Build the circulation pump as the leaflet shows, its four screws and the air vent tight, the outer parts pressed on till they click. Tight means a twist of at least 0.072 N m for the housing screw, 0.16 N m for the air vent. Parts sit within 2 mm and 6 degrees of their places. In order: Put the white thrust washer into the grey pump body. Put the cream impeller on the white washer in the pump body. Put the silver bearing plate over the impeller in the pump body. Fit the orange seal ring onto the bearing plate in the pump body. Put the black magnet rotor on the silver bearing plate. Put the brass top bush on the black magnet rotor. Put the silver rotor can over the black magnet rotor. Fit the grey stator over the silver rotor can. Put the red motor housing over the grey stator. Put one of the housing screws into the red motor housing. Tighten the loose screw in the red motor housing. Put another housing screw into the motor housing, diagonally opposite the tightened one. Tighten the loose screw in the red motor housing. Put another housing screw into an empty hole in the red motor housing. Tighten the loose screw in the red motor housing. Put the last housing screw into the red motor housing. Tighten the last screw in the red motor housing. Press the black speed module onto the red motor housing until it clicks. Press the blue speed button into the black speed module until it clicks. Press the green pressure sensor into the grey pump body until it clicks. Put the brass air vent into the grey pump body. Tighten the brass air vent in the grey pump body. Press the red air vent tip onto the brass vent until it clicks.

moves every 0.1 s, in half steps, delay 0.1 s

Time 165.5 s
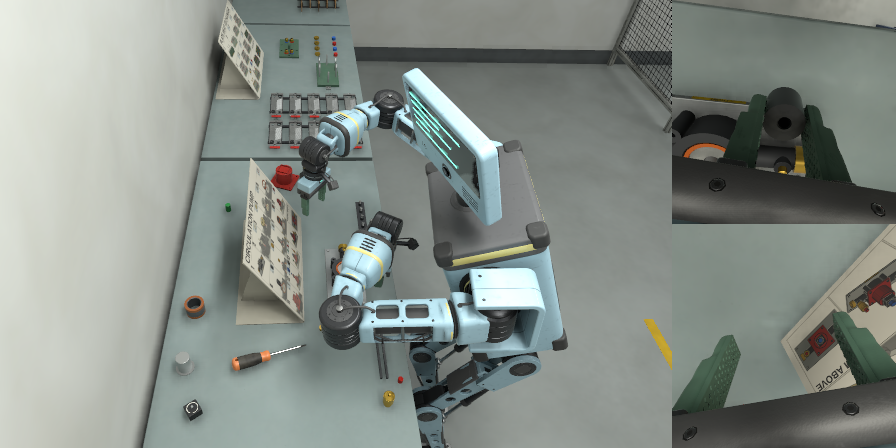C544 R493779558500600500446500416076e548720613 L542787496500600500495500400029e514738424

L427450550e499466533
L427474550e500480534
L437498544
L454516532
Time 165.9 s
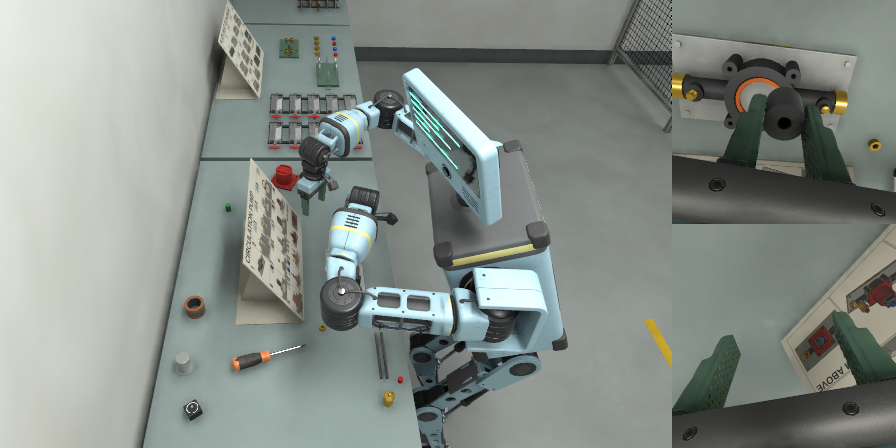C544 R493779558500600500446500416076e548720613 L527776507500600499495499400029e514731431

L475516517
hold
hold
hold
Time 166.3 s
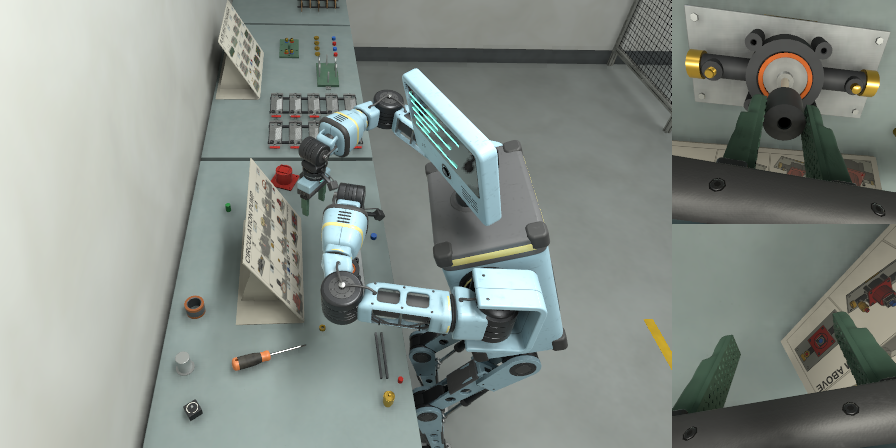C544 R493779558500600500446500416076e548720613 L521778511500600500495500400029e514732435

L500508500
L500514497
L500518497
L500520500
